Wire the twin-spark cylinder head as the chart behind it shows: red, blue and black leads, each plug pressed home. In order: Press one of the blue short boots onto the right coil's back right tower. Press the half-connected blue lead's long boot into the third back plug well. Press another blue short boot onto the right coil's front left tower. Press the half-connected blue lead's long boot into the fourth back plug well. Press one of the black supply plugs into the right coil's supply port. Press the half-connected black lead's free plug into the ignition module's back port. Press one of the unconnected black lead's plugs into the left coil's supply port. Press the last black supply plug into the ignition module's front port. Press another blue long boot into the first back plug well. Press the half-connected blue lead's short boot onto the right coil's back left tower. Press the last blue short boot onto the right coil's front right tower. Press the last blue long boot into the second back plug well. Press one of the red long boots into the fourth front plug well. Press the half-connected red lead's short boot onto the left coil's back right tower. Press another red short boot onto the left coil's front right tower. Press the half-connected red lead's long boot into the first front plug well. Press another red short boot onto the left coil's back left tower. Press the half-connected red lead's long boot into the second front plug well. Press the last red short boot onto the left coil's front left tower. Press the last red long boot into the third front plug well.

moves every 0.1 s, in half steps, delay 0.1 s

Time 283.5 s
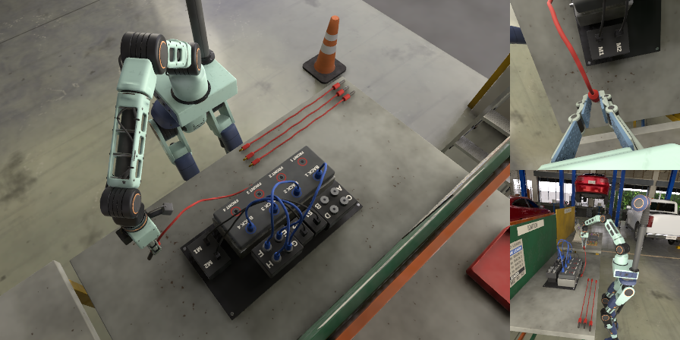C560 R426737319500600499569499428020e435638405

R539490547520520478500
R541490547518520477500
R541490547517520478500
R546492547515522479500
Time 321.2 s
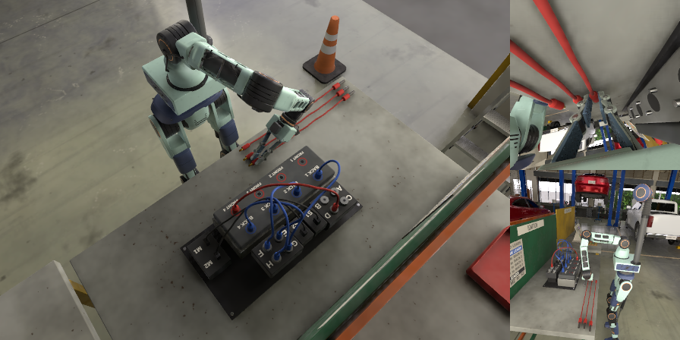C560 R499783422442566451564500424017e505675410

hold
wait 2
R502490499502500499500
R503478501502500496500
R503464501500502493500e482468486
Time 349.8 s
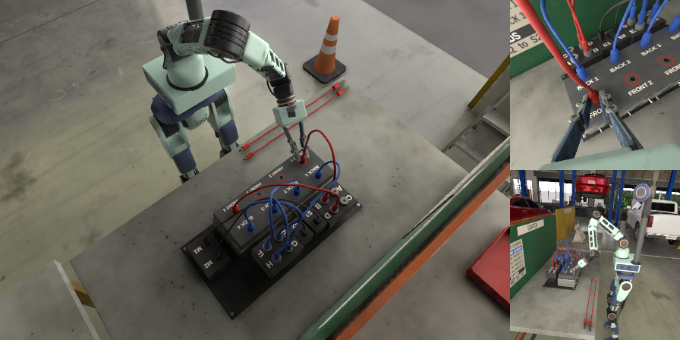C560 R540754410530571437410500457020e484631412

R500494500
hold
hold
R500494500500500500500
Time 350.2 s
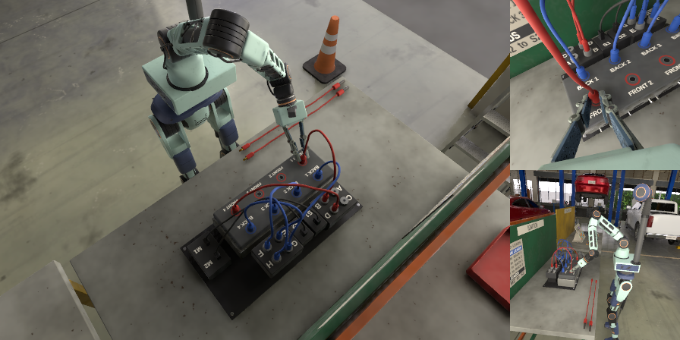C560 R540754410530572437410501457020e483630412

hold
hold
R500500500499500498514
R498504501499500498508
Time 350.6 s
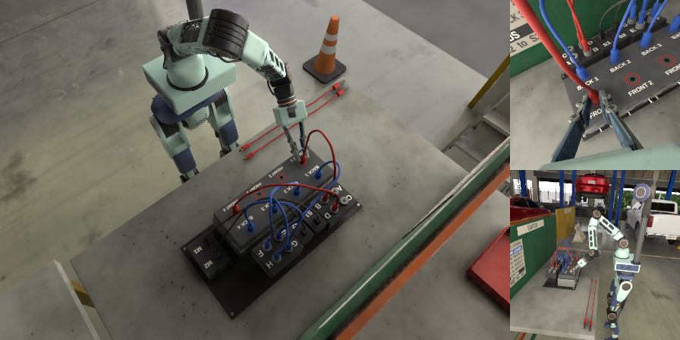C560 R540754410530572438410501457020e483630412

R501506502
R498504504
R494494509499500503500
R491484515499500506500
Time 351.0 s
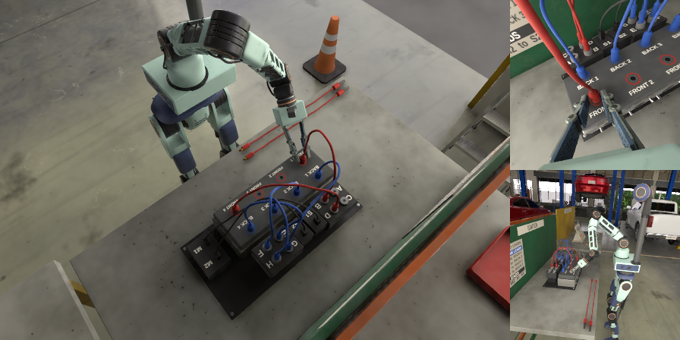C560 R540755410531572437410501457028e484631412

R489474524499500510500
R485470528500500514500e493472523
R481468531499496524500e494472525
R480470529498492532500
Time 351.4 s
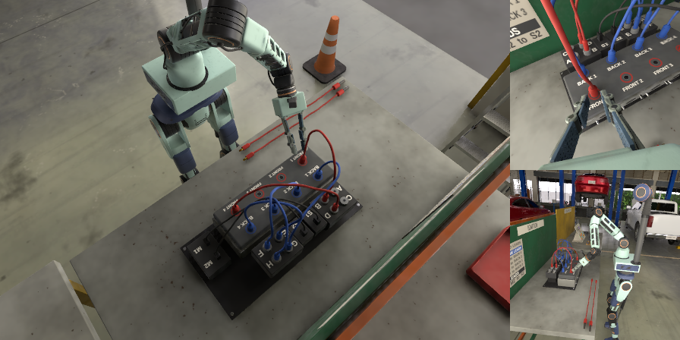C560 R536749415524574437410492456028e483626416

R480478529498488532500
R480488524498488532500
R482492521498486534500
R483492518500486533500
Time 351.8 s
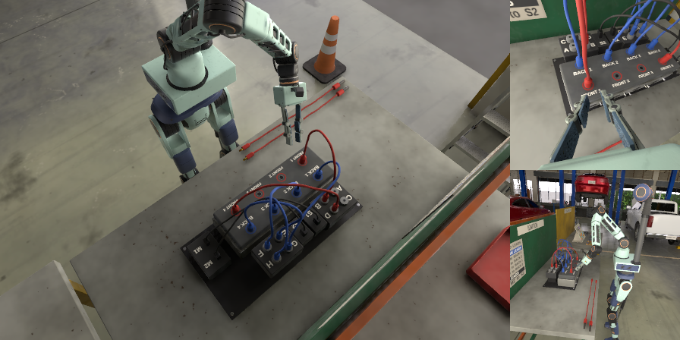C560 R531744421512577438419471449028e483621422

R482494516498486532500
R482494516500484531500
R482496516500484531500
R481498514500484531500
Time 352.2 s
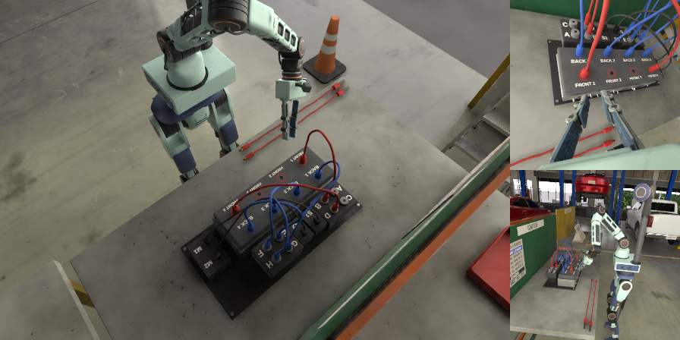C560 R527742425500579439435453440028e485621424

R481500514502484529500e511514495
R481500512503484531500
R480500510505484530500
R481500512505484530500
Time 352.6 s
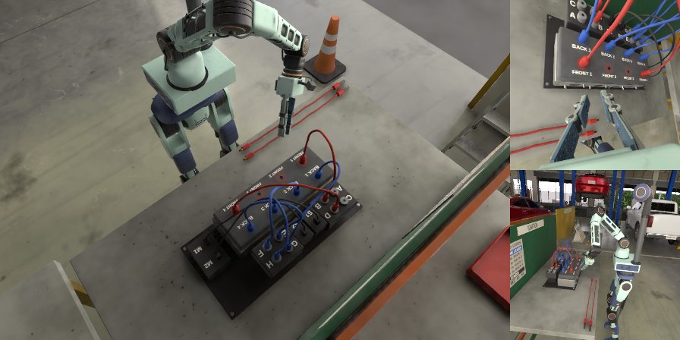C560 R522742427490579439456442432028e487623424

R480502510505484530500
R480506510505482530500
R482506509506482529500
R479508508506482529500
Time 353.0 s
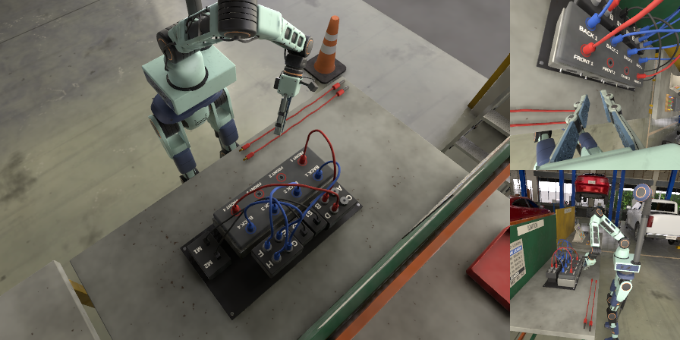C560 R518742429481578440476438426028e490626423

R478508507508484528500
R477508505508484528500
R477510505509484530500
R479510504511482529500
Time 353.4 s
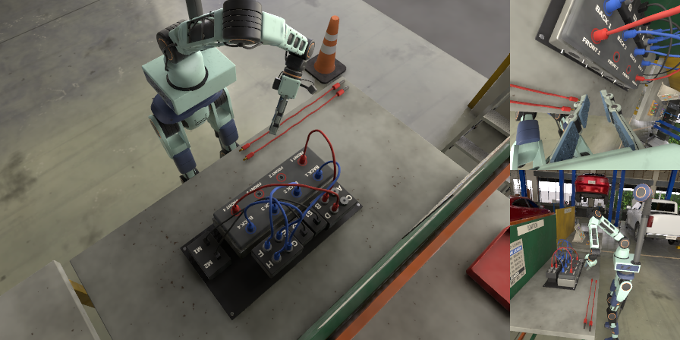C560 R513743430472577442500440420028e492630422

R477512505511482529500
R477514505512484528500
R479516504512484528500e513530483
R478518502512484528500e514532484
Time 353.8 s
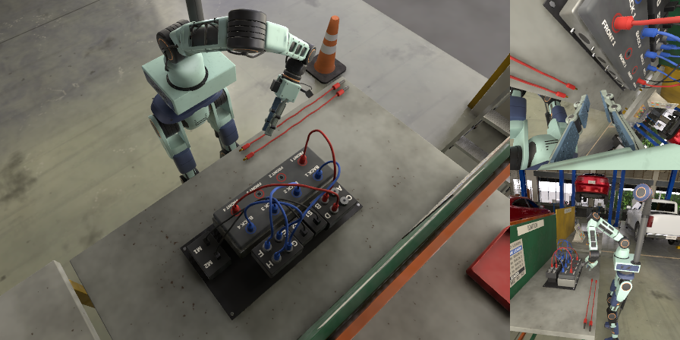C560 R507745431462574445525451417028e495634420

R476520503512484528500e513532487
R477524505514482527500
R476526503514482527500
R474528500514484527500
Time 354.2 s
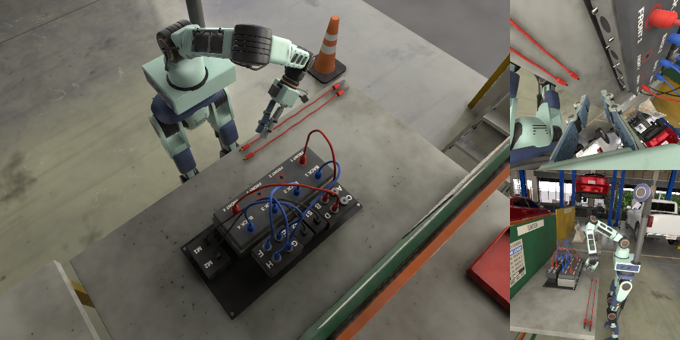C560 R502749432454571447545467417028e498642417

R473534498516484525500
R473542498518484524500
R474552495516486525500
R476560492514486522500
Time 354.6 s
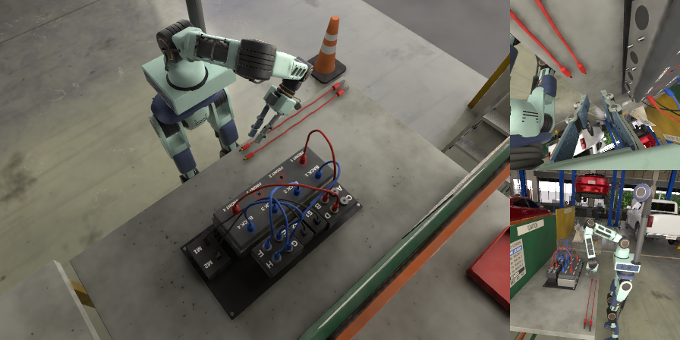C560 R496757431446568450559488420028e500650414

R481560493512488516500
R485554495508494509500
R492542498505498504500e506538494
R497528499501498502500e504528495
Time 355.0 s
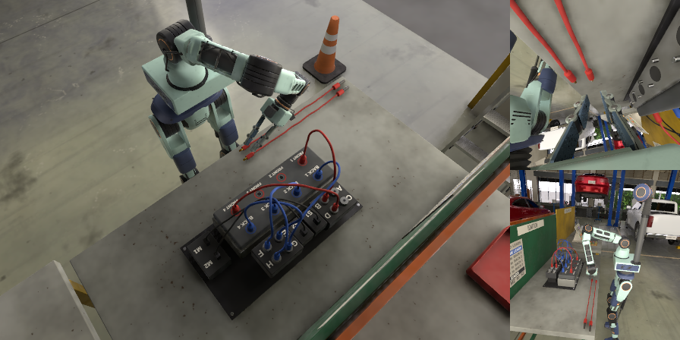C560 R493769429442565451565500424028e504662412

R500514500
hold
hold
hold
R502506499
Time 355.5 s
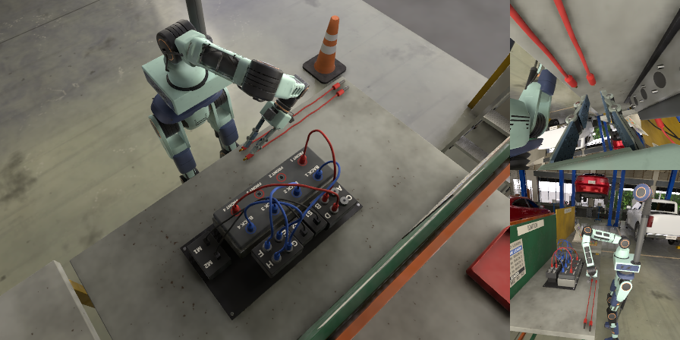C560 R493772429442565451566501425028e505666412

R502512499
R502520499499500498500
R499526498
R498528501
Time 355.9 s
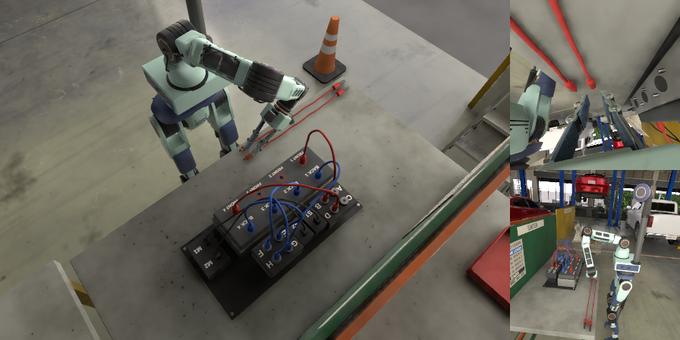C560 R493775429443565450566500424028e505668412

R501528502
R503524501
R501520502
R501514502
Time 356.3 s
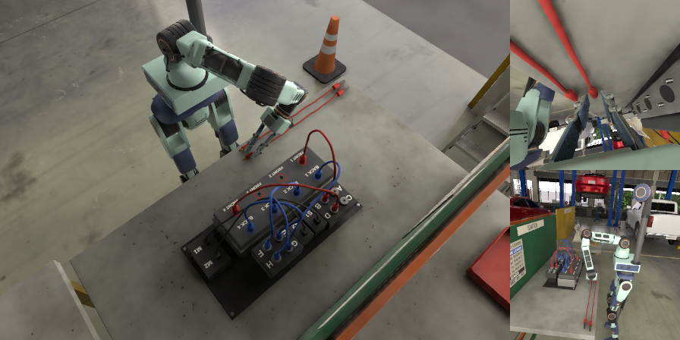C560 R493781429443565450566500424028e507672413

R500510500
hold
hold
hold
R500500500500502500479
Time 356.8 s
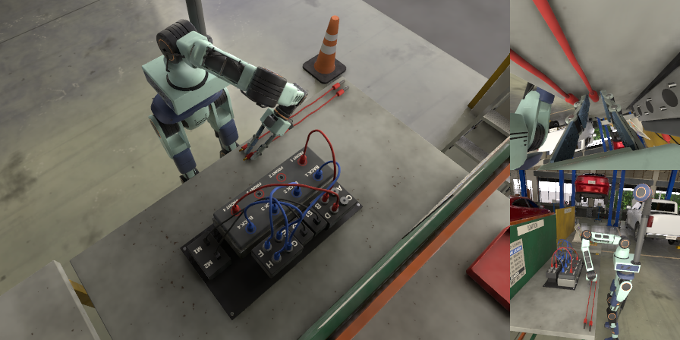C560 R493783429443565450566500424028e507674413

hold
hold
hold
hold
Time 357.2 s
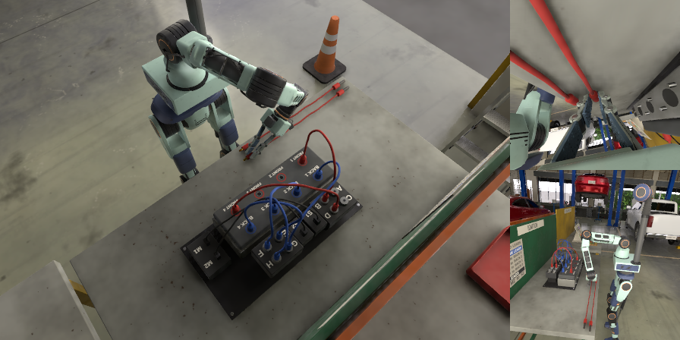C560 R493783429442565451565500424017e507674413

hold
hold
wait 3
R501490502499500498500
R503480501501500497500
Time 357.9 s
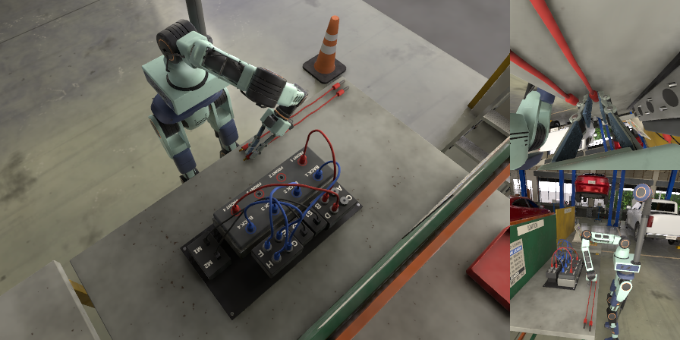C560 R493783429442565451565500424017e507674413

R506468501500502496500
R507456503499504494500
R509442504495506492500
R514432503494510490500e480444494
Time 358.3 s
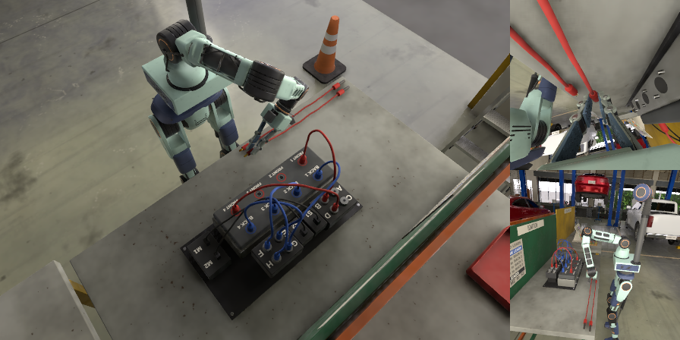C560 R494775430445567451564496423017e506668412

R519430504493512488500e478442495
R519432504490514485500e479442501
R525434506488514481500
R528438506488516481500
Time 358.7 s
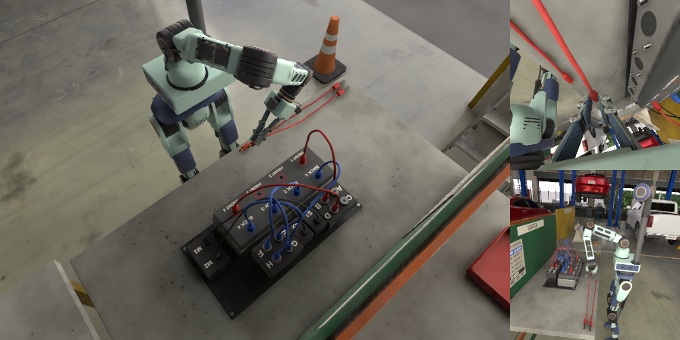C560 R498761431447570452556486419017e501654412

R532442506487518482500
R534448505486520481500
R534452505486520478500
R535454504486520478500
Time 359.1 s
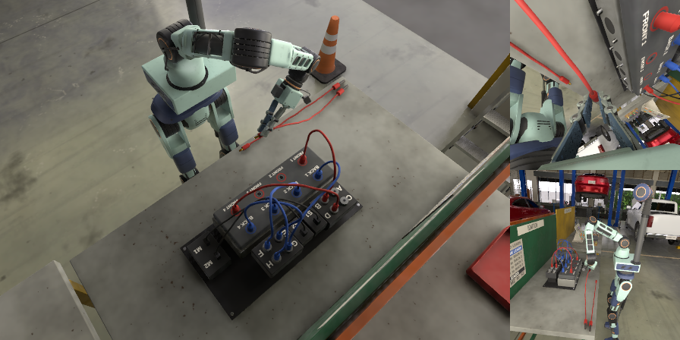C560 R504749432452573451542471414017e498643415

R537458503486520481500
R538464504486522481500
R540468503486522481500
R539470502487520480500
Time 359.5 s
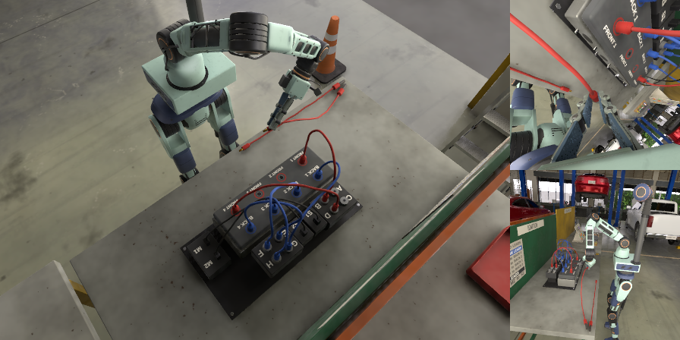C560 R513739434456575451520454413017e496636419

R538474500487520480500
R539476499486520481500
R539480499486522481500
R539482499487522480500
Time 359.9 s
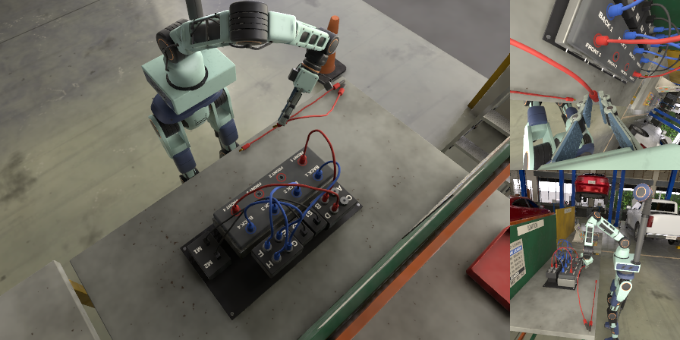C560 R522734434459576450499444417017e496632423

R540484496487520480500
R541486493487520480500
R541488493486522478500
R538488493487522480500e508504509
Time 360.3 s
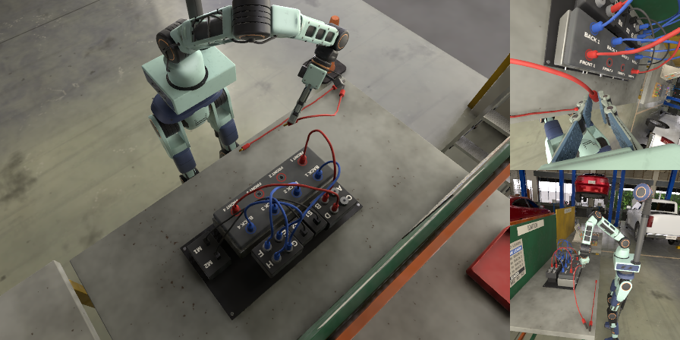C560 R531731434462577449477438425017e498631427

R537490491487522480500
R540492489487522480500
R539492487486522481500
R538494486487522480500
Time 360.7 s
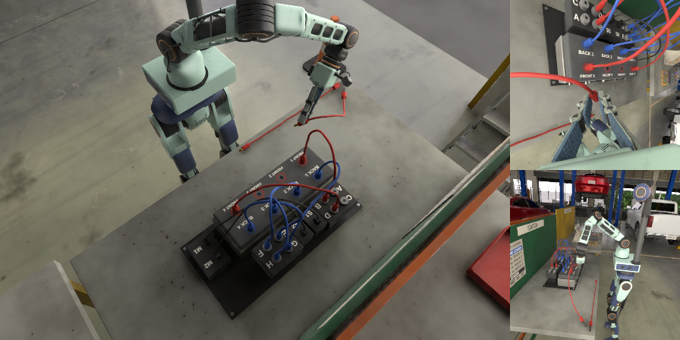C560 R538729432464577448458436435017e500632429

R539496483487522480500
R538496481487522480500
R537498479487522480500
R537500479487522480500
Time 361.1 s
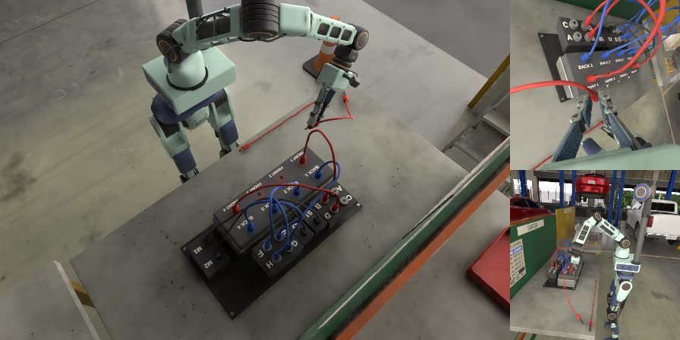C560 R548729428466577446436439453017e503633432

R536500478488522481500
R537500477490522480500
R536502475489522479500
R535502473487522480500
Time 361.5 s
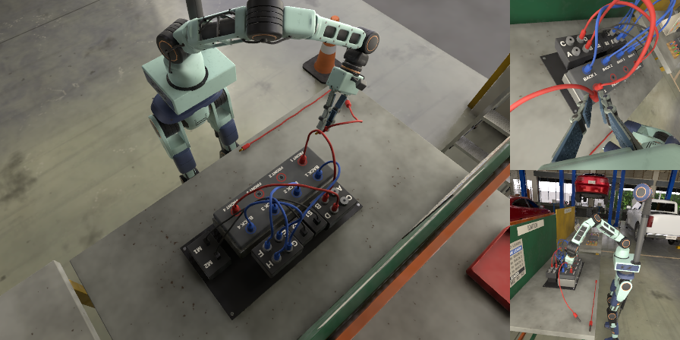C560 R557729423467577445421446471017e506636433

R533504470487522480500
R534504467489522479500
R534504464489522479500
R533504463489522479500
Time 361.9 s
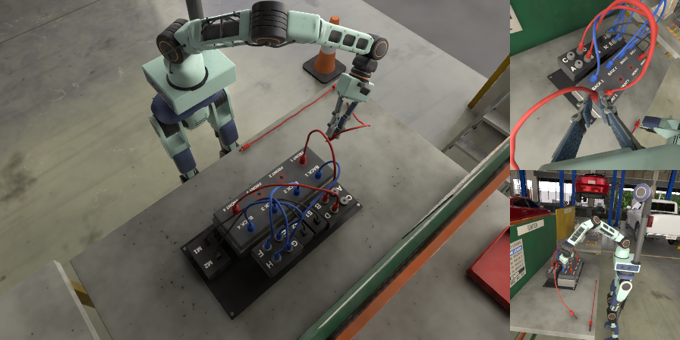C560 R565730417469577444411456490017e508640434

R534506460487522480500
R532506457488522481500
R531506455490522480500
R529508449489522479500
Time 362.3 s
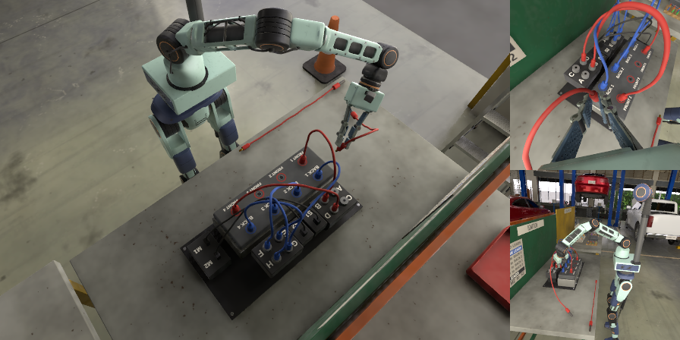C560 R572732407470576443405470509017e511645434

R525508442489522479500
R522510437490522480500
R519510432490522480500
R514512432491520482500
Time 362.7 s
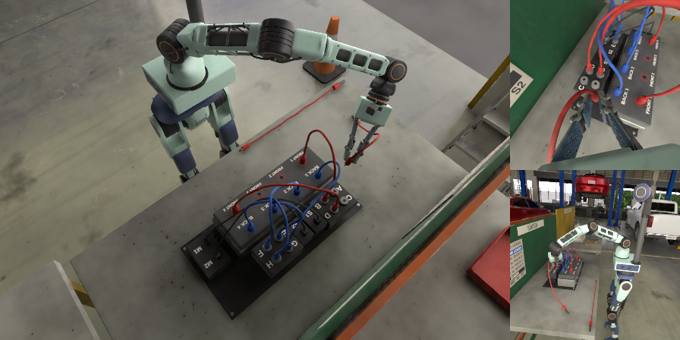C560 R578734394471576442405485528017e514651433

R505514433492518484500
R499516434493514485500
R495520442495510489500
R490522450497506492500
